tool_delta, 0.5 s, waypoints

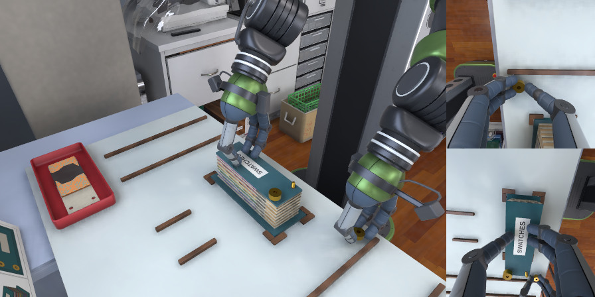R 27 348 450, 0 100 0, 69 0 72, 20, tips 0 -19 146, 12 18 147, -12 17 146. L 206 415 323, 1 100 1, -85 2 -52, 11, tips 0 15 146, 12 -14 147, -12 -14 147. Base. Camera 446, -2 60 80, 100 3 0

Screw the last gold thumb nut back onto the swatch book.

R500500500500500500499t500501500i500500499m500500500 L500500500500500500489t500494498i500505499m500504499 B500500500
